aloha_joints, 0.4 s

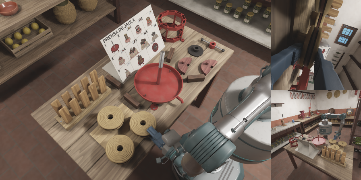R joints -76 81 111 -94 88 -78, 362 315 76, 98 -18 -5, 5 -1 100, 34. Torso joints 255. Base. Camera 171 669 1029, 35 -43 -83, -79 -62 -1
[-1.331, 1.416, 1.936, -1.640, 1.534, -1.360, 0.38, 0.255, 0.000, 0.000, 0.000]

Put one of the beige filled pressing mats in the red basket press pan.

[-1.326, 1.321, 2.010, -1.621, 1.534, -1.381, 0.01, 0.255, 0.000, 0.000, 0.000]
